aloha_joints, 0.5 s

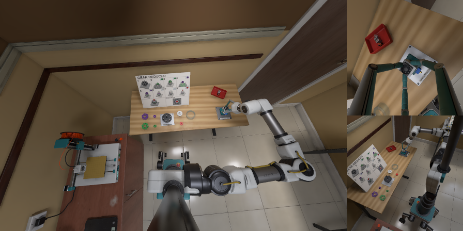R joints 108 88 -102 104 -95 64 11, 556 -444 857, 40 5 -91, -91 -10 -41, 30, tips 0 -13 198, 21 12 199, -24 13 199. Torso joints 255. Base. Camera 140 -10 1753, 36 1 -93, 1 -100 -1
[1.879, 1.528, -1.789, 1.816, -1.655, 1.123, 0.197, 0.17, 0.000, -0.013, 0.198, 0.021, 0.012, 0.199, -0.024, 0.013, 0.199, 0.255, 0.000, 0.000, 0.000]

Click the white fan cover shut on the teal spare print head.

[1.874, 1.530, -1.788, 1.806, -1.655, 1.117, 0.186, 0.09, 0.000, 0.002, 0.193, -0.008, 0.000, 0.188, 0.006, -0.001, 0.188, 0.255, 0.000, 0.000, 0.000]
